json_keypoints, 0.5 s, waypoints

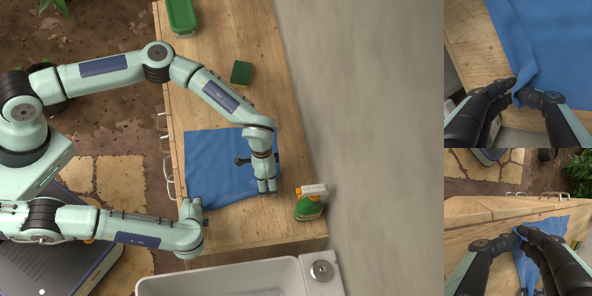R 590 327 850, -32 49 -81, -55 61 58, 0, tips 0 -8 177, 15 6 179, -15 6 178. L 726 525 853, 26 -9 -96, -64 73 -24, 0, tips 0 2 174, 15 -10 178, -15 -10 175. Camera 1002 -119 2509, -25 36 -90, 81 59 1
{"right": {"points": [628.6, 268.9, 947.3, 596.0, 321.2, 843.8, 585.0, 333.3, 855.3], "thumb": [0.0, -8.2, 177.1], "index": [15.2, 6.1, 178.6], "middle": [-15.2, 5.5, 178.5]}, "left": {"points": [694.6, 536.3, 968.1, 719.3, 532.5, 850.3, 732.1, 517.9, 855.1], "thumb": [0.0, 2.0, 174.2], "index": [15.2, -10.1, 178.4], "middle": [-15.2, -10.0, 175.4]}}

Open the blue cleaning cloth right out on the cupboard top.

{"right": {"points": [628.7, 268.7, 947.2, 596.0, 321.0, 843.8, 585.0, 333.2, 855.3], "thumb": [0.0, 21.8, 159.1], "index": [15.2, -18.6, 165.4], "middle": [-15.2, -18.4, 164.9]}, "left": {"points": [694.6, 536.3, 968.1, 712.8, 539.8, 847.8, 738.5, 510.5, 857.6], "thumb": [0.0, 23.5, 177.2], "index": [15.2, -22.5, 178.4], "middle": [-15.2, -22.4, 178.6]}}
